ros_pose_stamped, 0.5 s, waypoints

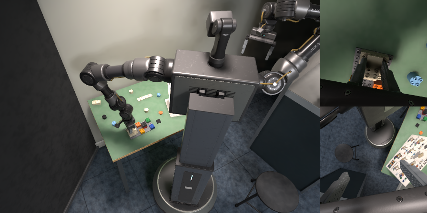R 266 -217 1377, -21 6 -98, 30 95 0, 110. L 83 453 787, 0 0 -100, 77 64 0, 30. Base. Camera -716 118 2022, 64 10 -76, 16 -99 1
right_pose: {position: {x: 0.2658, y: -0.2175, z: 1.3773}, orientation: {x: -0.150, y: -0.983, z: -0.016, w: 0.108}}
right_gripper: {position: 0.1100}
left_pose: {position: {x: 0.0827, y: 0.4525, z: 0.7874}, orientation: {x: 0.423, y: 0.906, z: 0.002, w: 0.001}}
left_gripper: {position: 0.0305}
base: {forward: 0.0000, left: 0.0000, turn_left: 0.000}

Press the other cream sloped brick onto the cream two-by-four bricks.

right_pose: {position: {x: 0.2658, y: -0.2164, z: 1.3774}, orientation: {x: -0.150, y: -0.983, z: -0.016, w: 0.108}}
left_pose: {position: {x: 0.0828, y: 0.4526, z: 0.7843}, orientation: {x: 0.423, y: 0.906, z: 0.001, w: 0.000}}
left_gripper: {position: 0.0475}
